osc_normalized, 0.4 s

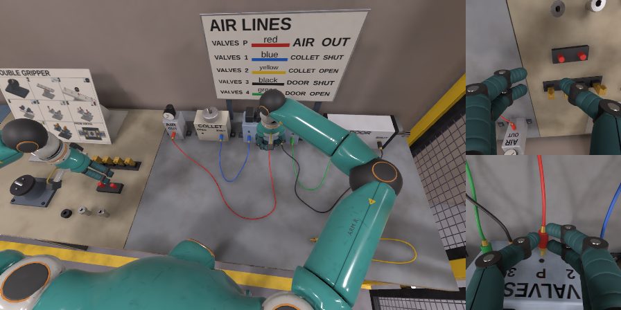R 566 -191 63, 11 -2 -99, -8 100 -3, 6, tips 0 -12 145, 12 11 147, -12 11 146. L 348 321 164, 10 -1 -99, 16 99 1, 40, tips 0 29 145, 12 -28 147, -12 -28 146. Base. Camera 106 -171 732, 51 14 -85, 13 -99 -8

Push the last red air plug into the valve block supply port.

[0.028, -0.010, -0.001, 0.000, 0.000, 0.000, 1.00, 0.000, 0.000, 0.000, 0.000, 0.000, 0.000, 0.000, 0.000, 0.000, 0.000, 0.000, 0.000, 0.000, 0.000, 0.000, 0.37, 0.000, 0.000, 0.000, 0.000, 0.000, 0.000, 0.000, 0.000, 0.000, 0.000, 0.000, 0.000]
